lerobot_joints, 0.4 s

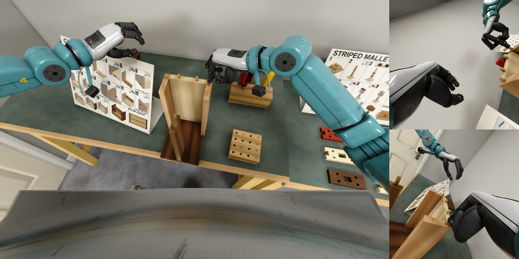R joints 39 32 -40 109 61 -56 -5, 473 -50 1091, 13 34 -93, 56 75 35, 0, tips 21 44 80, 17 47 124, 6 44 74. L joints 75 63 -93 106 -101 -10 163, 544 172 1154, 64 -42 -65, -33 62 -72, 21, tips 15 -29 124, 21 -65 126, 4 -65 126. Torso joints 441. Base. Head 0 62. Camera 94 0 1479, 47 0 -88, 0 -100 0
{"right_j1.pos": 39.2, "right_j2.pos": 32.3, "right_j3.pos": -40.3, "right_j4.pos": 109.2, "right_j5.pos": 60.6, "right_j6.pos": -56.0, "right_j7.pos": -4.5, "right_grip.pos": 0, "right_thumb_x.pos": 21.3, "right_thumb_y.pos": 44.3, "right_thumb_z.pos": 80.1, "right_index_x.pos": 17.4, "right_index_y.pos": 46.9, "right_index_z.pos": 124.1, "right_middle_x.pos": 5.9, "right_middle_y.pos": 43.8, "right_middle_z.pos": 74.5, "left_j1.pos": 75.0, "left_j2.pos": 63.0, "left_j3.pos": -93.0, "left_j4.pos": 106.3, "left_j5.pos": -101.3, "left_j6.pos": -10.4, "left_j7.pos": 163.2, "left_grip.pos": 22, "left_thumb_x.pos": 14.9, "left_thumb_y.pos": -29.0, "left_thumb_z.pos": 124.4, "left_index_x.pos": 21.0, "left_index_y.pos": -64.6, "left_index_z.pos": 125.6, "left_middle_x.pos": 4.1, "left_middle_y.pos": -64.9, "left_middle_z.pos": 125.7, "t1.pos": 440.9, "forward.pos": 0.0, "left.pos": 0.0, "turn_left.pos": 0.0, "pan.pos": 0.0, "tilt.pos": 62.1}

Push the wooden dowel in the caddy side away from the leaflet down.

{"right_j1.pos": 40.3, "right_j2.pos": 32.1, "right_j3.pos": -40.4, "right_j4.pos": 109.5, "right_j5.pos": 60.5, "right_j6.pos": -57.9, "right_j7.pos": -3.3, "right_grip.pos": 0, "right_thumb_x.pos": 21.3, "right_thumb_y.pos": 44.6, "right_thumb_z.pos": 79.9, "right_index_x.pos": 17.4, "right_index_y.pos": 47.9, "right_index_z.pos": 124.1, "right_middle_x.pos": 5.9, "right_middle_y.pos": 43.8, "right_middle_z.pos": 74.3, "left_j1.pos": 74.0, "left_j2.pos": 63.9, "left_j3.pos": -92.1, "left_j4.pos": 107.5, "left_j5.pos": -99.9, "left_j6.pos": -10.2, "left_j7.pos": 161.3, "left_grip.pos": 22, "left_thumb_x.pos": 14.7, "left_thumb_y.pos": -28.8, "left_thumb_z.pos": 124.4, "left_index_x.pos": 20.9, "left_index_y.pos": -64.7, "left_index_z.pos": 125.8, "left_middle_x.pos": 4.2, "left_middle_y.pos": -64.8, "left_middle_z.pos": 125.8, "t1.pos": 440.8, "forward.pos": 0.0, "left.pos": -0.1, "turn_left.pos": 0.0, "pan.pos": 0.1, "tilt.pos": 62.0}
